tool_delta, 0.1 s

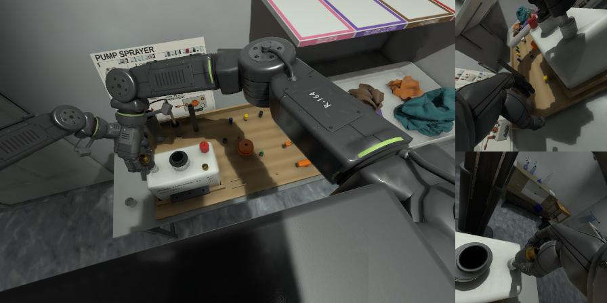R -223 458 219, 1 100 -3, -26 -2 -97, 27, tips 12 18 104, 20 57 106, 6 57 105, -9 36 47, -18 35 43. L -318 552 324, 0 100 0, -90 0 -43, 49, tips 12 -8 104, 20 -69 105, 5 -70 105, -8 -34 55, -18 -33 50. Base. Head -15 61. Camera 683, 0 88 48, 100 0 0

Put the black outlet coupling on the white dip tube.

R499498512501499500485t503521494i498488497m500491497r500500500l500500500 L500499500500500500501t500500500i500500500m500500500r500500500l501500499 B500500500
